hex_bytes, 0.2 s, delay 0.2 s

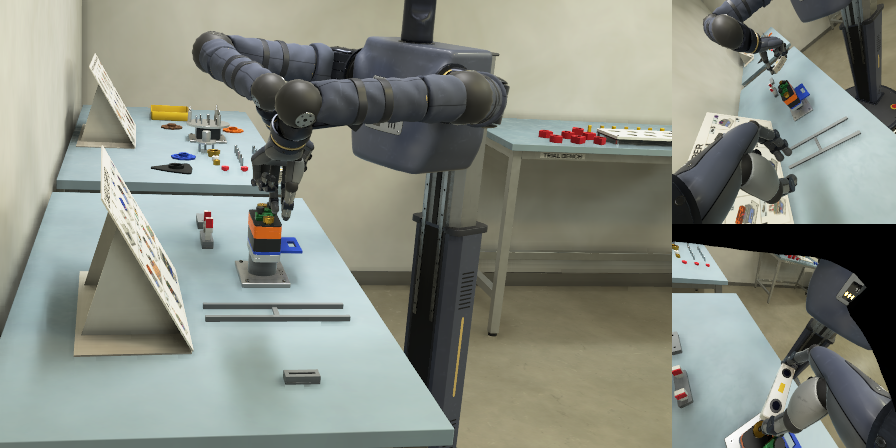R -86 432 1956, -18 97 17, 68 0 73, 81, tips 15 0 125, 23 96 127, 6 94 125, -10 43 56, -22 42 51. L -59 403 1537, 0 100 0, 30 0 -96, 26, tips 14 -26 124, 24 -67 125, 6 -67 125, -10 -40 66, -22 -39 60. Base. Camera 1490, 2 27 96, 100 -8 0

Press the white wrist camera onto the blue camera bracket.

73176C7D08E97FA4E250B800800800800800800800800800800800800800800800800800800800800800B9E800800800800800800800800800800800800800800800800800800
